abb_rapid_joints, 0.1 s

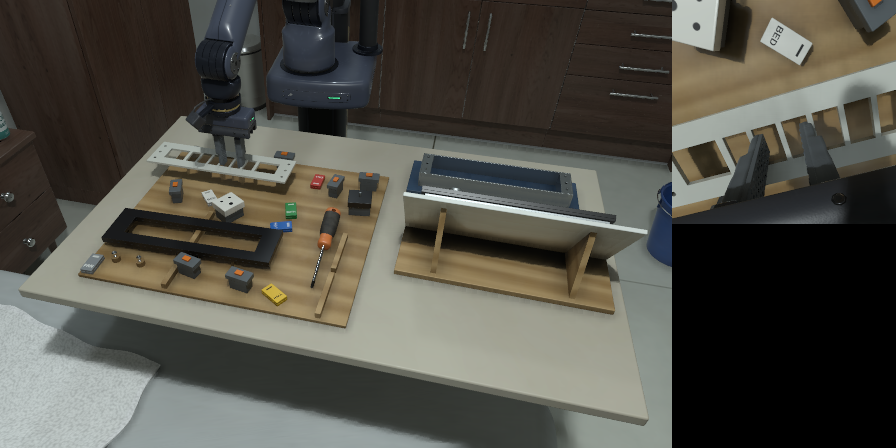R joints 10 47 80 0 52 -3, 548 -83 65, 0 0 -100, -11 -99 0, 31. Torso joints 492. Base. Camera 1493 271 715, -76 -10 -64, -14 99 0
MoveAbsJ [9.7,47.1,80.4,0.1,52.4,-3.4], vmax, fine, tool0;
g_MoveTo 30.7;
Set_torso [492.1];
Set_base [0.0,0.0,0.0];

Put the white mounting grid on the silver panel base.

MoveAbsJ [9.6,46.9,80.1,0.1,53.0,-3.3], vmax, fine, tool0;
g_MoveTo 68.3;
